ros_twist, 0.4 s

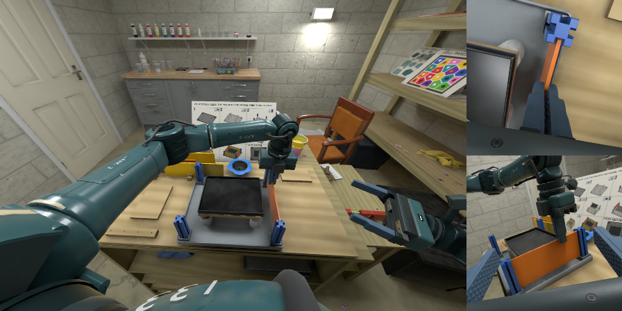R 436 -195 202, 24 97 7, 97 -24 0, 110. L 516 15 120, 0 0 -100, 27 -96 0, 3. Base. Head 18 38. Camera 111 27 530, 75 25 -62, 31 -95 0

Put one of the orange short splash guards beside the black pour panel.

right_twist: {linear: {x: 0.000, y: 0.000, z: 0.000}, angular: {x: 0.00, y: 0.00, z: 0.00}}
right_gripper: {position: 0.110}
left_twist: {linear: {x: 0.000, y: 0.000, z: 0.000}, angular: {x: 0.00, y: 0.00, z: -0.01}}
left_gripper: {position: 0.016}
cmd_vel: {linear: {x: 0.000, y: 0.000}, angular: {z: 0.000}}
head: {pan: 0.00, tilt: 0.00}
